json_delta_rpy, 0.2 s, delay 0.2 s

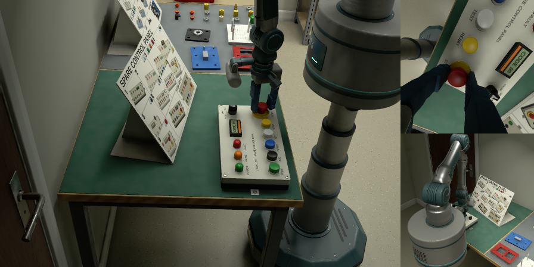R 362 112 75, 0 1 -100, 99 14 0, 37. Base. Camera 691 1227 911, -10 -76 -64, -99 10 4

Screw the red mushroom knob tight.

{"arm": {"position": {"x": -3.0, "y": -6.0, "z": -0.1}, "rotation": {"roll": -0.5, "pitch": -0.1, "yaw": -20.5}, "grip": 0.31}}
